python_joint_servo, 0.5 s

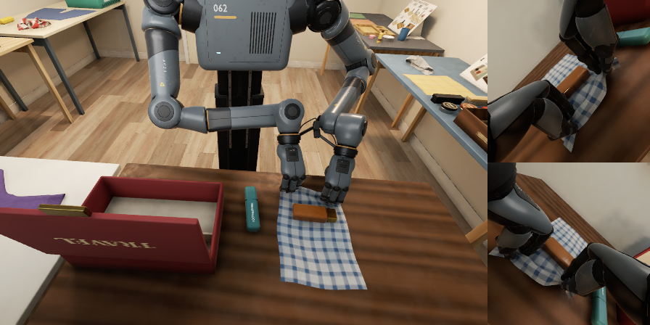R joints 35 10 -81 101 -2 -93 90, 404 133 49, 0 1 -100, 100 1 0, 0, tips 16 37 125, 24 50 125, 6 49 125, -13 48 121. L joints -18 52 -25 127 21 -48 24, 415 245 17, -1 0 -100, -94 35 1, 11, tips 16 -28 124, 24 -56 125, 6 -55 125, -13 -55 121. Torso joints 755. Base. Camera 852 -60 582, -72 7 -69, 7 100 3
right.servo_j([0.616, 0.178, -1.408, 1.757, -0.030, -1.625, 1.580])
right.gripper.move(0.000)
right.move_thumb(0.016, 0.037, 0.125)
right.move_index(0.024, 0.050, 0.125)
right.move_middle(0.006, 0.049, 0.125)
right.move_ring(-0.013, 0.048, 0.121)
left.servo_j([-0.319, 0.915, -0.436, 2.211, 0.364, -0.833, 0.417])
left.gripper.move(0.011)
left.move_thumb(0.016, -0.028, 0.124)
left.move_index(0.024, -0.056, 0.125)
left.move_middle(0.006, -0.055, 0.125)
left.move_ring(-0.013, -0.055, 0.121)
torso.move(0.755)
base.move(0.000, 0.000, 0.000)

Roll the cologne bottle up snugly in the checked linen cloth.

right.servo_j([0.618, 0.176, -1.406, 1.753, -0.026, -1.623, 1.577])
right.move_thumb(0.019, 0.061, 0.115)
right.move_index(0.023, 0.037, 0.119)
right.move_middle(0.006, 0.042, 0.121)
left.servo_j([-0.307, 0.900, -0.447, 2.187, 0.357, -0.821, 0.413])
left.gripper.move(0.000)
left.move_thumb(0.017, -0.039, 0.124)
left.move_index(0.023, -0.048, 0.124)
left.move_middle(0.006, -0.047, 0.124)
left.move_ring(-0.013, -0.048, 0.121)
